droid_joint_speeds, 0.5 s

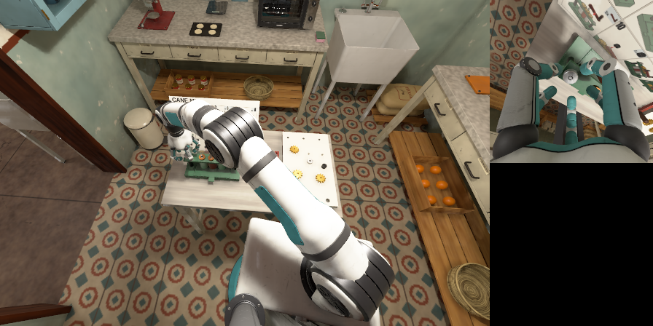R joints -55 64 61 0 55 153, 454 568 128, 0 0 -100, -13 -99 0, 56, tips 0 -36 146, 34 -12 146, 21 29 146, -21 29 146, -34 -10 146. Torso joints 869. Base. Camera 8 205 925, 49 10 -87, 20 -98 0

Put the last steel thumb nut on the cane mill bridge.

[0.21, -0.45, 0.62, -0.01, -0.18, -0.68, 0.63, 0.000, 0.000, 0.002, 0.000, 0.000, 0.000, 0.000, 0.000, 0.000, 0.000, 0.000, 0.000, 0.001, -0.001, 0.002, 0.000, 0.000, 0.000, 0.000]
